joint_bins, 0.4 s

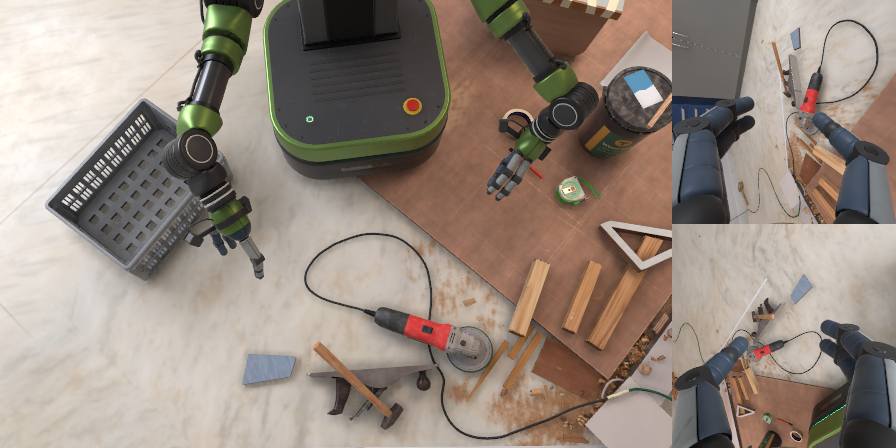R joints 16 -4 102 48 -55 103, 570 -312 544, 45 4 -89, -68 -63 -38, 80, tips 0 -49 146, 12 48 147, -12 48 147. L joints 33 -4 77 23 -82 -76, 443 236 437, 57 -62 -54, -53 22 -82, 64, tips 0 41 145, 12 -40 147, -12 -40 147. Torso joints 355. Camera 835 -166 1648, -27 4 -96, 11 99 1

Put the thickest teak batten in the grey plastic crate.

94 144 122 122 145 178 163 128 128 128 128 128 128 128 128 128 126 146 121 108 162 73 134 128 128 128 128 128 128 128 128 128 128
